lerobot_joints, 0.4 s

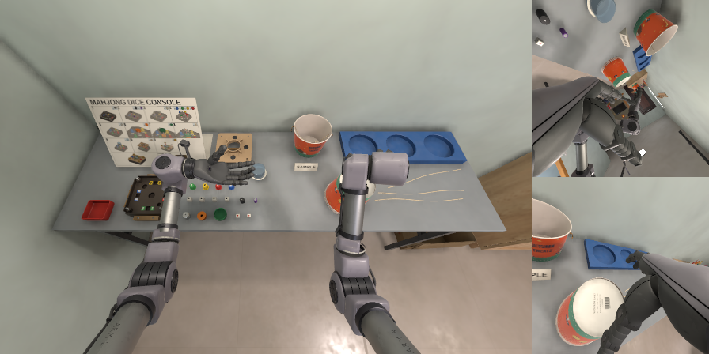R joints 24 -1 105 -25 -98 31, 540 -331 1014, 0 0 -100, 75 -66 0, 96, tips 15 -37 107, 29 132 104, 5 133 106, -19 133 101, -45 126 81. L joints 28 9 61 -83 94 -90, 550 82 1100, 0 -80 60, 0 60 80, 96, tips 15 12 123, 26 -105 124, 5 -106 125, -16 -106 122, -40 -102 103. Torso joints 502. Base. Head 0 62. Camera 224 0 1596, 47 0 -88, 0 -100 0
{"right_j1.pos": 23.7, "right_j2.pos": -1.4, "right_j3.pos": 104.7, "right_j4.pos": -25.0, "right_j5.pos": -98.0, "right_j6.pos": 31.2, "right_grip.pos": 100, "right_thumb_x.pos": 14.8, "right_thumb_y.pos": -36.9, "right_thumb_z.pos": 107.1, "right_index_x.pos": 29.0, "right_index_y.pos": 132.3, "right_index_z.pos": 104.3, "right_middle_x.pos": 5.0, "right_middle_y.pos": 133.1, "right_middle_z.pos": 105.6, "right_ring_x.pos": -19.0, "right_ring_y.pos": 132.9, "right_ring_z.pos": 101.4, "right_little_x.pos": -45.1, "right_little_y.pos": 125.6, "right_little_z.pos": 80.9, "left_j1.pos": 27.9, "left_j2.pos": 8.6, "left_j3.pos": 61.2, "left_j4.pos": -82.5, "left_j5.pos": 93.9, "left_j6.pos": -90.4, "left_grip.pos": 100, "left_thumb_x.pos": 15.1, "left_thumb_y.pos": 12.0, "left_thumb_z.pos": 123.1, "left_index_x.pos": 25.9, "left_index_y.pos": -105.5, "left_index_z.pos": 124.4, "left_middle_x.pos": 5.0, "left_middle_y.pos": -106.2, "left_middle_z.pos": 125.3, "left_ring_x.pos": -16.1, "left_ring_y.pos": -106.3, "left_ring_z.pos": 121.7, "left_little_x.pos": -39.7, "left_little_y.pos": -102.1, "left_little_z.pos": 103.2, "t1.pos": 501.9, "forward.pos": 0.0, "left.pos": 0.0, "turn_left.pos": 0.0, "pan.pos": 0.1, "tilt.pos": 62.1}

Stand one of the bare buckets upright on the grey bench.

{"right_j1.pos": 22.8, "right_j2.pos": -1.5, "right_j3.pos": 101.9, "right_j4.pos": -24.5, "right_j5.pos": -94.2, "right_j6.pos": 32.0, "right_grip.pos": 100, "right_thumb_x.pos": 15.2, "right_thumb_y.pos": -37.0, "right_thumb_z.pos": 106.8, "right_index_x.pos": 29.0, "right_index_y.pos": 129.9, "right_index_z.pos": 106.7, "right_middle_x.pos": 5.0, "right_middle_y.pos": 131.1, "right_middle_z.pos": 107.6, "right_ring_x.pos": -19.0, "right_ring_y.pos": 129.9, "right_ring_z.pos": 104.4, "right_little_x.pos": -44.7, "right_little_y.pos": 123.8, "right_little_z.pos": 84.2, "left_j1.pos": 28.0, "left_j2.pos": 8.6, "left_j3.pos": 61.1, "left_j4.pos": -82.6, "left_j5.pos": 93.9, "left_j6.pos": -90.4, "left_grip.pos": 100, "left_thumb_x.pos": 15.0, "left_thumb_y.pos": 12.0, "left_thumb_z.pos": 123.1, "left_index_x.pos": 25.9, "left_index_y.pos": -105.4, "left_index_z.pos": 124.4, "left_middle_x.pos": 5.0, "left_middle_y.pos": -106.2, "left_middle_z.pos": 125.3, "left_ring_x.pos": -16.1, "left_ring_y.pos": -106.3, "left_ring_z.pos": 121.7, "left_little_x.pos": -39.7, "left_little_y.pos": -102.0, "left_little_z.pos": 103.2, "t1.pos": 502.0, "forward.pos": 0.0, "left.pos": 0.0, "turn_left.pos": 0.0, "pan.pos": 0.1, "tilt.pos": 62.1}
